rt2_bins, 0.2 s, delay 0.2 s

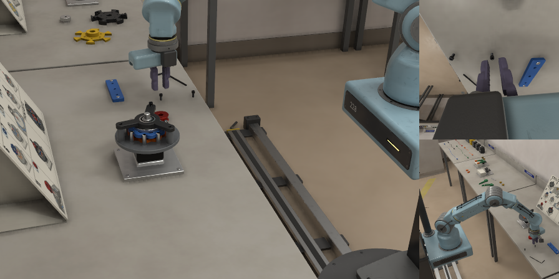R 582 -240 46, 0 0 -100, 99 17 0, 16. Base. Camera 921 1212 743, -26 -83 -49, -96 29 2

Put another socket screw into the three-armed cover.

0 128 128 128 128 128 128 198 128 128 128
